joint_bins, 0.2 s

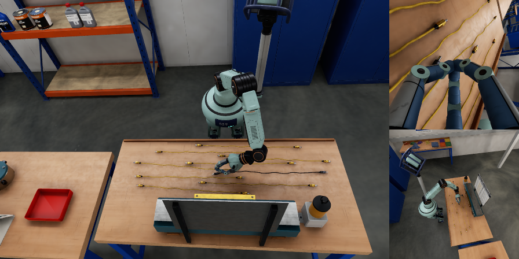R joints -17 41 99 119 -72 27, 482 -53 64, 3 -84 -54, -86 -30 42, 0, tips 0 -6 145, 5 1 147, -5 3 147. Torso joints 280. Base. Camera 1204 -18 1310, -62 -11 -78, -6 99 -10

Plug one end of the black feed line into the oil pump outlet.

128 128 135 117 137 132 23 128 109 136 151 141 141 106 141 141 128 128 128 128
